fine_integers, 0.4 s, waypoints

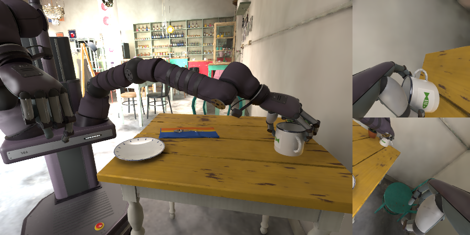R 650 -4 193, 0 0 -100, 84 54 0, 19, tips 15 17 139, 15 67 140, 6 35 80, -9 32 70, -22 32 63. L 827 596 100, 4 54 -84, -95 -24 -19, 72, tips 15 1 140, 24 -85 141, 6 -87 140, -9 -36 58, -23 -36 52. Camera 1097 19 343, -81 50 -31, 53 84 -3
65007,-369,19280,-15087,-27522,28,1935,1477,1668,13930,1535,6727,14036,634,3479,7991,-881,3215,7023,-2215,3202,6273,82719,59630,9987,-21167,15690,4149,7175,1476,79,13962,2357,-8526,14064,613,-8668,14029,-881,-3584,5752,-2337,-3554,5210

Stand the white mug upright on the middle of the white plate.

65000,-359,19275,-15088,-27521,24,1920,1490,1589,13941,1511,6785,14053,632,3480,8001,-881,3231,6987,-2214,3204,6212,72563,48912,11206,-22414,14183,4650,5696,1523,-2016,13872,2314,-7721,14018,562,-7332,13761,-879,-3559,5729,-2340,-3558,5205
